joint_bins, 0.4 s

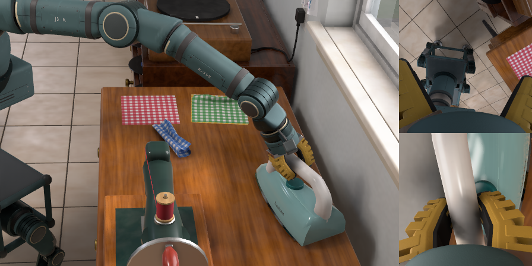R joints 66 58 -23 37 34 39 27, 317 -923 122, 30 -44 -84, -81 35 -47, 26. L joints -34 42 -2 86 -17 64 42, 530 -85 302, 0 0 -100, 0 -100 0, 87. Torso joints 97. Camera -801 -1475 978, 68 50 -54, 62 -78 6

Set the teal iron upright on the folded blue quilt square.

125 119 128 140 128 126 126 2 128 127 128 129 128 127 128 254 128
